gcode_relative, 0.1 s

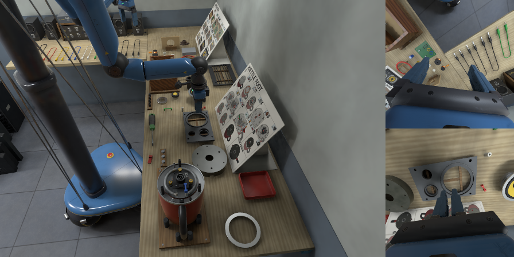R 373 -425 112, 0 0 -100, 58 81 0, 13. L 519 309 271, 0 0 -100, -16 99 0, 94. Base. Camera -248 -1027 841, 49 51 -70, 72 -70 0

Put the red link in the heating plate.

T1 G91 G1 X15.9 Y10.7 Z-1.6 A0.0 B0.0 C4.4 S14.6
